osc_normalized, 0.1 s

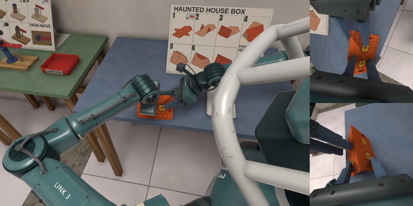R 502 -9 58, 37 60 -71, 85 -53 0, 52. L 493 55 77, 43 -27 -86, -73 46 -51, 29. Base. Camera 30 215 627, 63 -22 -74, -37 -93 -3

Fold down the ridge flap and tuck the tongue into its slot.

[0.000, 0.000, 0.000, 0.000, 0.000, 0.000, 0.06, 0.009, -0.005, -0.009, 0.000, 0.000, 0.000, 0.48, 0.000, 0.000, 0.000]
